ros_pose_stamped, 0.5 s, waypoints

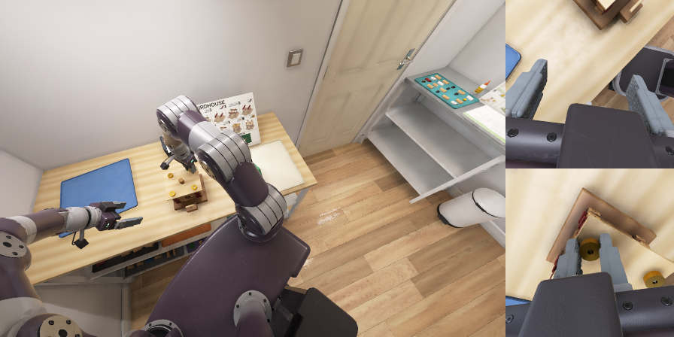R 505 -236 133, 0 -1 -100, -99 -12 0, 25. L 491 60 209, 2 -48 -88, -100 -4 0, 94. Base. Head -52 59. Camera -15 -56 891, 32 -41 -85, -79 -61 0
right_pose: {position: {x: 0.5050, y: -0.2360, z: 0.1333}, orientation: {x: 0.749, y: -0.662, z: 0.002, w: 0.003}}
right_gripper: {position: 0.0246}
left_pose: {position: {x: 0.4910, y: 0.0603, z: 0.2093}, orientation: {x: 0.698, y: -0.673, z: 0.177, w: 0.171}}
left_gripper: {position: 0.0938}
base: {forward: 0.0000, left: 0.0000, turn_left: 0.000}
head: {pan: -0.915, tilt: 1.021}

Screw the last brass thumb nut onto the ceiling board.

right_pose: {position: {x: 0.5051, y: -0.2333, z: 0.1315}, orientation: {x: 0.314, y: -0.949, z: 0.001, w: 0.002}}
right_gripper: {position: 0.0396}
left_pose: {position: {x: 0.4910, y: 0.0610, z: 0.2092}, orientation: {x: 0.698, y: -0.673, z: 0.177, w: 0.171}}
base: {forward: -0.0001, left: -0.0002, turn_left: 0.001}
